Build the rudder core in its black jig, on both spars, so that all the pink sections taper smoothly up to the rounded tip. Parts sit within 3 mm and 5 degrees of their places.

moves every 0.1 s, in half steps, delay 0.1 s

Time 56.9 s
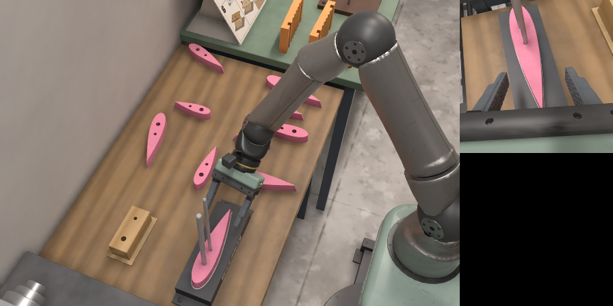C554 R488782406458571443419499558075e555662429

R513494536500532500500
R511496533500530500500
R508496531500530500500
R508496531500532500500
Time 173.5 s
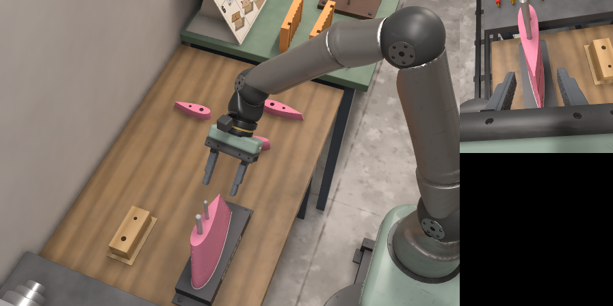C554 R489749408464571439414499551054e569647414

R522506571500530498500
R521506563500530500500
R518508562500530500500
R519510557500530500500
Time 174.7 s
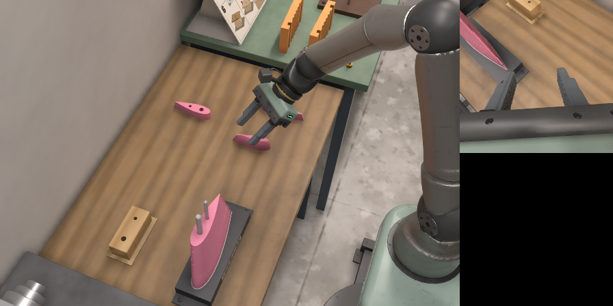C554 R502755450433570476466500594054e578645419

R523518567500530500500
R523520567500530500500
R523520565500530500500
R523522565502530500500
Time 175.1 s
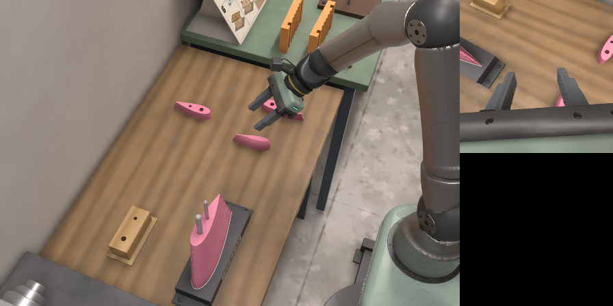C554 R507759465429570492489500599054e579647423

R523524565502530500500
R527528564500530500500
R529532564500530500500
R531538563500530500500e505520536
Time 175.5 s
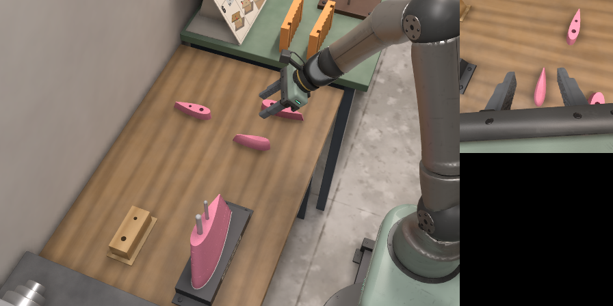C554 R512764478429570507509500600054e579650428

R531540565500530500500
R531540563500526500500
R528538558502522500500
R523534546502518500500
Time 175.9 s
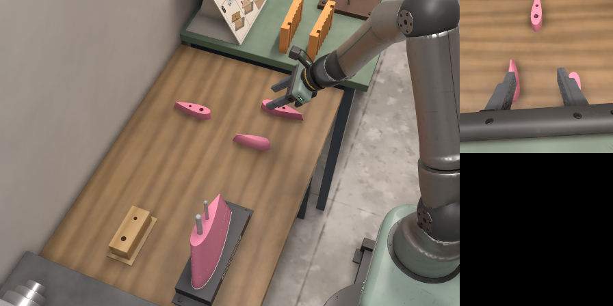C554 R519774494433571523532500595054e580656438

R518532537500512500503
R514532532500508500500
R514532528500508500500
R511532524500506500495
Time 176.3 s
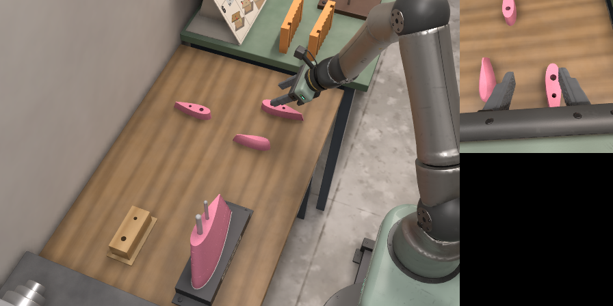C554 R523781503435570529541500591057e579662444

R511532522500506500500
R510528518
R507522513502502500500
hold
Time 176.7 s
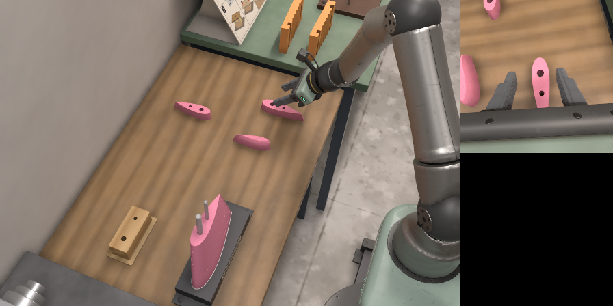C554 R525788507436570531544500590052e578667449

hold
R502500500
hold
R500500500
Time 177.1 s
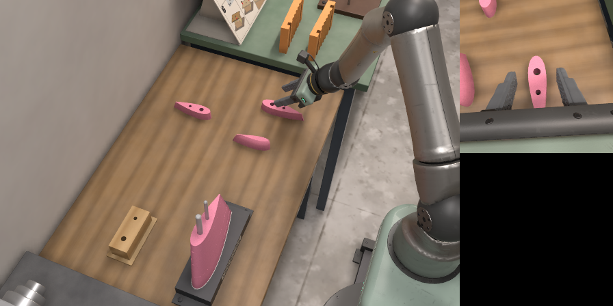C554 R526789508436570532544499590052e578667449

hold
hold
R498498500
hold
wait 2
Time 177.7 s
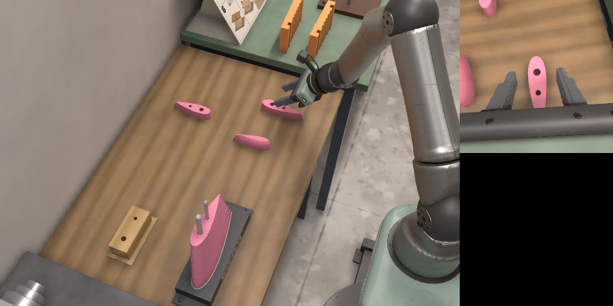C554 R525788508436570532544499590052e578667449

R500508500
R500514502
R498520502
R498524500
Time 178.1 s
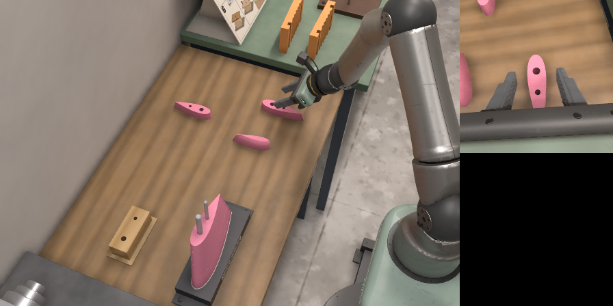C554 R525791508436570532544499590052e577669451

R498530498
R498532498500502500503
R498532498
R498530500500500500492
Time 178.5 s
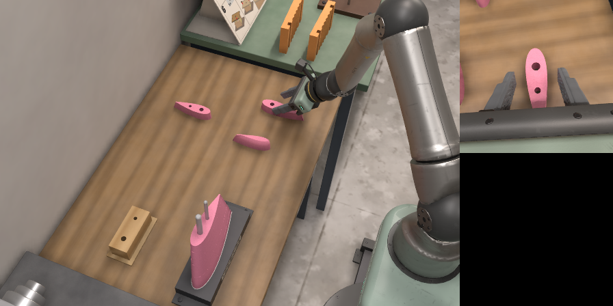C554 R525797508437570532545499589055e576672453

R500528500
R500522500
R498516500
R498510500
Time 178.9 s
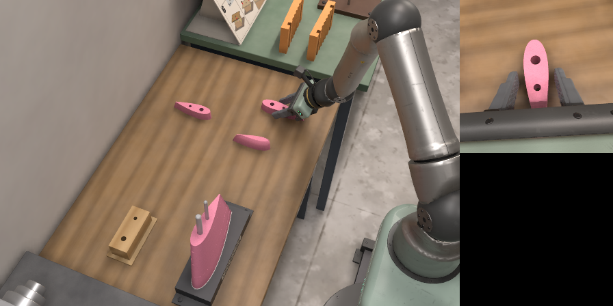C554 R525803508437570532545499589047e574678457

R500506500
R502502500500500498503
hold
R500500500500500500496
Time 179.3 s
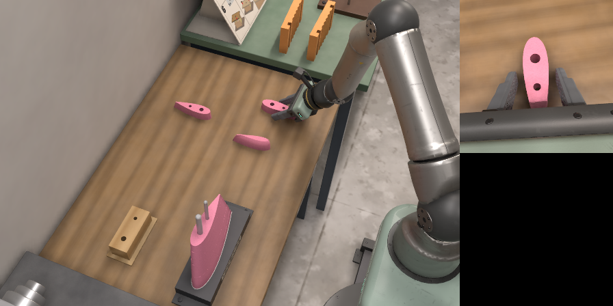C554 R525804508437571532545499589050e574678457

hold
hold
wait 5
R502502502500500500460
R502502502500500500460
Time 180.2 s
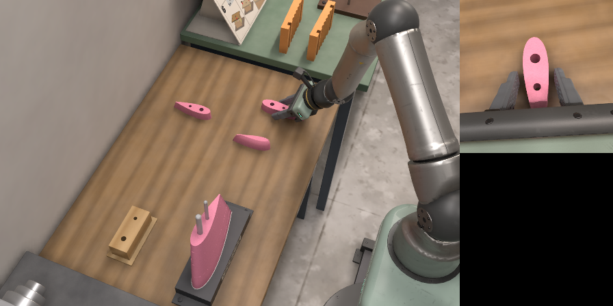C554 R525804508437571532545499589046e574678457

R500500500500500500460
R500500500500500500490
R500500500500500500490
R500500500500500500490
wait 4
R500486500
R500470500
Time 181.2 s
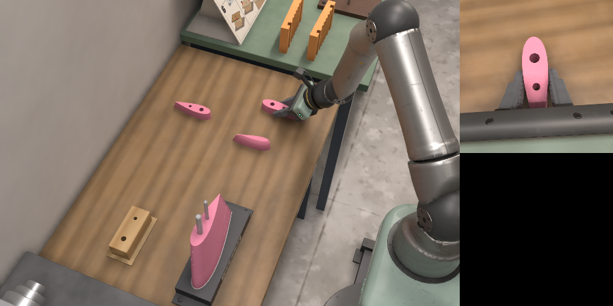C554 R525804508437571532545499589030e574677456

R500458498
R500450498
R497442496500498500500
R495436493500496500500
